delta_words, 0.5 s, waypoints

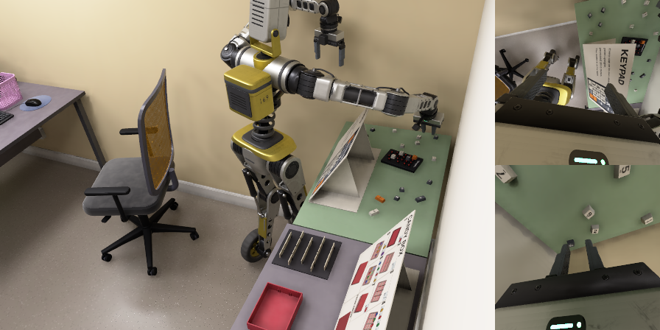R 654 1132 1581, 23 92 32, -81 0 59, 30. L 236 774 1642, 0 100 0, 67 0 -75, 110. Base. Camera 1197, -8 61 79, 99 12 0

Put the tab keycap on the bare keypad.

R right 48 down 10 away 28 tipaway 7 ccw 1 tipright 5 L right 0 B500500500
